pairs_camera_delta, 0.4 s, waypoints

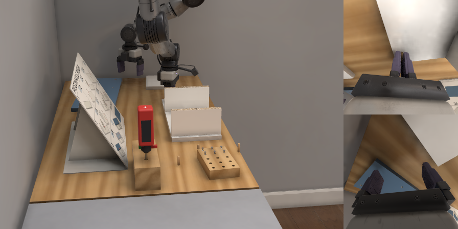R -186 -197 2297, 1 93 36, 84 19 -50, 94. L -7 -83 2053, 1 94 35, -25 34 -91, 6. Base. Camera 1477, -1 -93 -36

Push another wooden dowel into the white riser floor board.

R: position x=+1 y=+0 z=+1 | L: position x=+4 y=+2 z=-1 rotation rx=+0.3 ry=+0.0 rz=-0.2 grip=-6 | base forward=+0 left=+0 turn_left=+0.0
